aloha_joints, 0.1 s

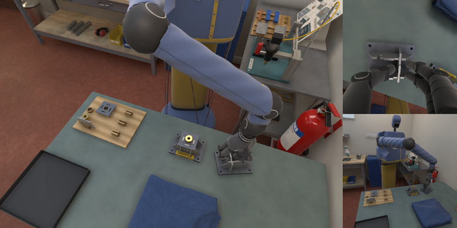R joints 97 -1 -120 88 -64 8 -97, 718 144 83, 0 -8 -100, 10 -99 8, 25, tips 0 -23 176, 15 24 178, -15 25 178. Torso joints 834. Camera 1109 -110 941, -58 -2 -81, -4 100 0
[1.695, -0.017, -2.102, 1.543, -1.123, 0.132, -1.689, 0.17, 0.000, -0.023, 0.176, 0.015, 0.024, 0.178, -0.015, 0.025, 0.178, 0.834]

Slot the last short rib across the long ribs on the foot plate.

[1.720, 0.001, -2.085, 1.570, -1.139, 0.145, -1.675, 0.19, 0.000, -0.026, 0.177, 0.015, 0.026, 0.177, -0.015, 0.024, 0.178, 0.835]
